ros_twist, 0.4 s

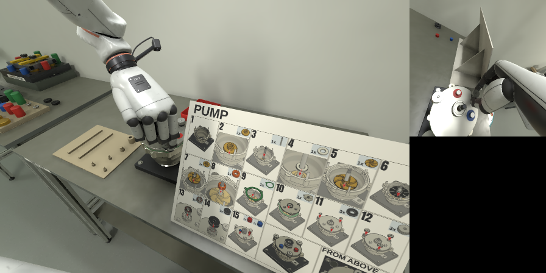R 486 -28 1000, 1 0 -100, -62 -78 0, 8, tips 21 46 176, 22 88 178, 9 62 92, -14 58 81, -30 58 73. Camera 136 -216 1321, 76 17 -63, 18 -98 -5

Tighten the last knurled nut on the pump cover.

twist: {linear: {x: 0.000, y: 0.000, z: -0.002}, angular: {x: -0.01, y: 0.00, z: -1.14}}
gripper: {position: 0.000}
thumb: {thumb_x: 0.000, thumb_y: 0.000, thumb_z: 0.000}
index: {index_x: 0.000, index_y: 0.000, index_z: 0.000}
middle: {middle_x: 0.000, middle_y: 0.004, middle_z: -0.006}
ring: {ring_x: 0.000, ring_y: 0.004, ring_z: -0.003}
little: {little_x: -0.002, little_y: 0.001, little_z: -0.002}
